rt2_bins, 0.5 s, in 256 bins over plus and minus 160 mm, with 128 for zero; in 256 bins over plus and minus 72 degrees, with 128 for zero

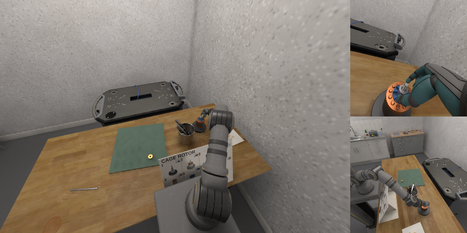R 593 -271 142, 20 34 -92, 90 -44 3, 21, tips 13 16 104, 13 63 106, 5 37 62. Base. Camera 18 133 816, 67 -21 -71, -30 -95 0

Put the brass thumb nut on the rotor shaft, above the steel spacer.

0 127 128 145 128 128 128 189 128 128 128 128 128 128 128 128 128 128 128 128
